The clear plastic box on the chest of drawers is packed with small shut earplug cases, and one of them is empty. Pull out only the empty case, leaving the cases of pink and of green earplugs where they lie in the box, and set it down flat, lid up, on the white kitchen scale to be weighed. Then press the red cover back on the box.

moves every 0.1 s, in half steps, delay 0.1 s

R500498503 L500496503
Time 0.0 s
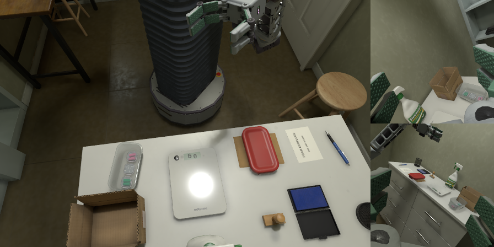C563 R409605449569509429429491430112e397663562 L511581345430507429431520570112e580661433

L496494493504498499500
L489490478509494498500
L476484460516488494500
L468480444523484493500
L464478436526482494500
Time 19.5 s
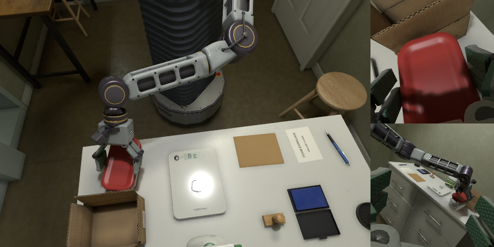C563 R409605449569509429429491430112e398663563 L447658294494575434400501509097e537621383

hold
hold
L501502510494500500500
L500510518490502498500e510500499
L499514517489502496500e506496498
L498510507492502497500e493492495
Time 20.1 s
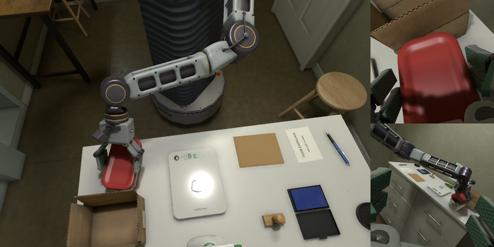C563 R409605449569509429429491430112e398663563 L447659296495573432400502510097e539621383

L496504498496500495500e485490497
L498500491499500496500e480486496
L498502494503500495500e478486495
L500506500505500493500e478486495
L498508504506500492500
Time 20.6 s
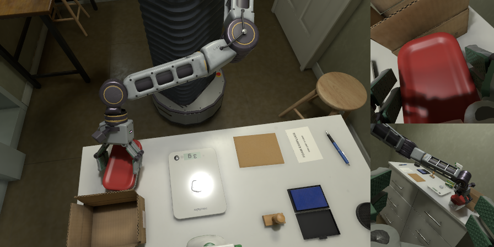C563 R409605449569509429429491430112e398663563 L446662295497571430401506510097e537618382

L501506502505500493500
L507504499505500496500
L514502498
L513500500501500504500
L508502501502500509500
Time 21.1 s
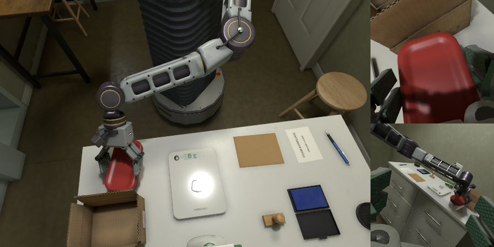C563 R409605449569509429429491430112e398663563 L447664295501574433401511510097e535617381

L506504500503500513500
L501506502503500513500
L501510502501500510500
L501512502500500506500
L503514503
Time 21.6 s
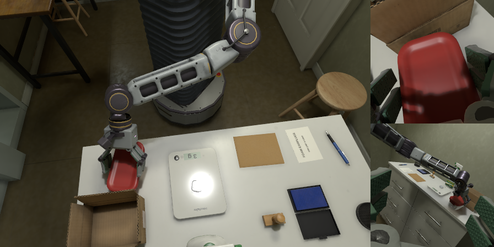C563 R409605449569509429429491430112e398663563 L448666295494575434401501511097e540618382

L501518504
L503522503502500499500
L501522502
hold
R502498499
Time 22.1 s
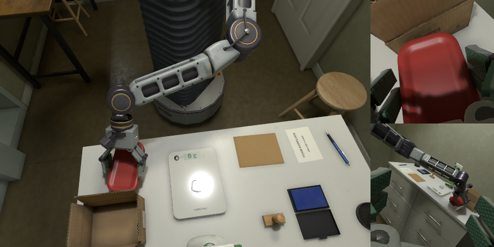C563 R409605449569509429429491430112e398663563 L448667295493575434401500510097e540619382

L503518503
hold
L503516503
L503508503
L503500503502500499515
L503498503
hold
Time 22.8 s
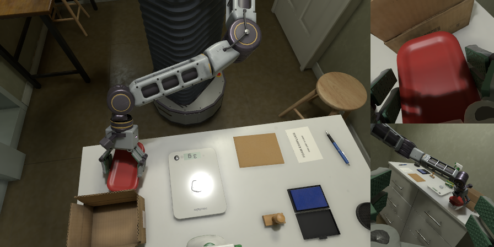C563 R409605449569509429429491430112e398663562 L448667295493575434401500510100e540619382

hold
L500490503
L501478504
L501464507
L503450510
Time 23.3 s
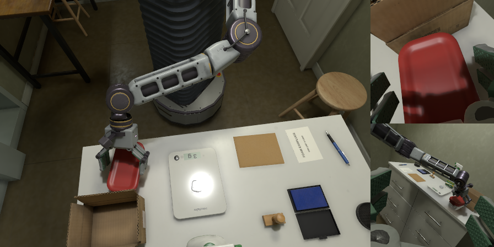C563 R409605449569509429429491430112e398663563 L448665295493575434401500510112e540618382

L504442517500502500500
L515438530500506500500
L525436542500510500500
L532438549501512502500
L532444549500512500500
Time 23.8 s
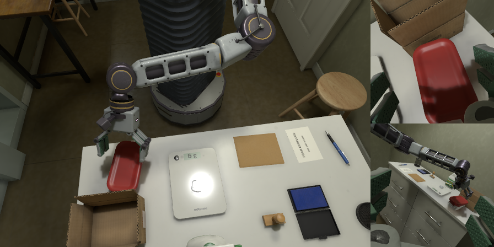C563 R409605449569509429429491430112e398663563 L451650302490575435401500516112e548614381

L525458539500510500500
L516472528502508499500
L507486515
hold
hold
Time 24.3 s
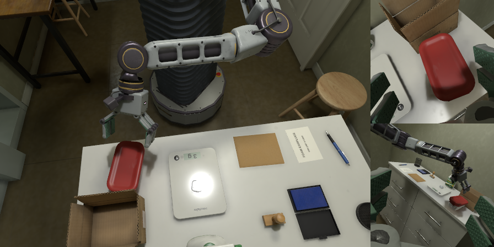C563 R409605449569509429429491430112e398663563 L456642310485575436403500523112e559611381

hold
hold
hold
hold
hold
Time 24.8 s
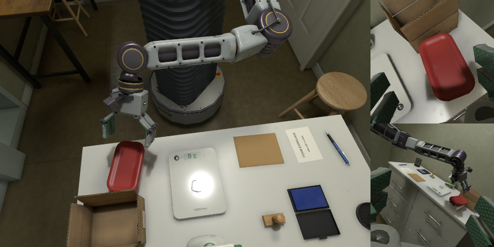C563 R409605449569509429429491430112e398663563 L456642310485575436403500523112e559611381

hold
hold
hold
hold
hold
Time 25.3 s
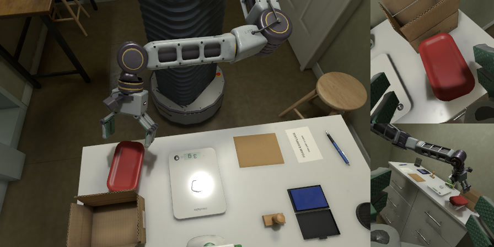C563 R409605449569509429429491430112e398663563 L456642310485575436403500523112e559611381

done
